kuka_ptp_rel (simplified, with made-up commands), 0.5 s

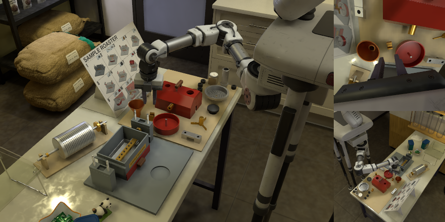R joints 48 101 -85 116 -79 90 132, 668 84 119, 1 -1 -100, -89 -45 0, 28. Torso joints 685. Base. Camera -4 982 947, 43 -66 -62, -84 -55 0

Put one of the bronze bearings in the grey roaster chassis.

PTP_REL {A1 1.55, A2 -3.62, A3 -5.18, A4 0.23, A5 -4.53, A6 -3.53, A7 1.21}
